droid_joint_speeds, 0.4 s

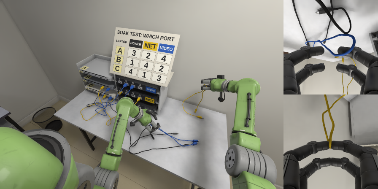R joints 0 44 27 41 60 -77 -109, 832 -56 1089, 66 56 -50, -64 76 0, 0, tips 18 -8 131, 18 7 131, -18 5 131, -18 -5 131. L joints 12 -18 56 80 76 -118 -103, 541 145 923, 40 -51 -76, 79 62 0, 22, tips 19 19 131, 18 -19 131, -18 -19 130, -18 19 130. Torso joints 686. Base. Head 25 41. Camera 111 36 1540, 68 32 -66, 42 -91 0

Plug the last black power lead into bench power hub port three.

[-0.02, 0.02, -0.05, -0.03, -0.02, 0.06, -0.04, 1.00, 0.000, 0.000, 0.000, 0.000, 0.000, 0.000, 0.000, 0.000, 0.000, 0.000, 0.000, 0.000, 0.06, 0.04, 0.00, -0.04, -0.01, -0.01, -0.01, 0.82, 0.000, 0.000, 0.000, 0.000, 0.000, 0.000, 0.000, 0.000, 0.000, 0.000, 0.000, 0.000, 0.000, 0.000, 0.000, 0.000, 0.00, 0.00]
